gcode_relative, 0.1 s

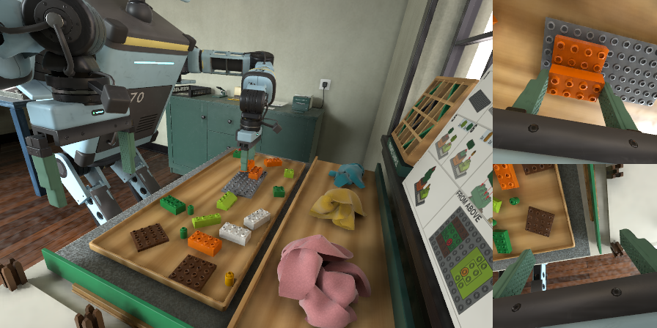R 395 -409 189, 0 0 -100, 1 -100 0, 110. L 461 79 52, 0 -1 -100, 5 -100 1, 63. Base. Camera 721 -639 373, -32 86 -39, 93 37 7

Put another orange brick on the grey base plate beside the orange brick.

T2 G91 G1 X-1.1 Y-0.1 Z-0.6 A-0.1 B1.3 C0.1 S52.6
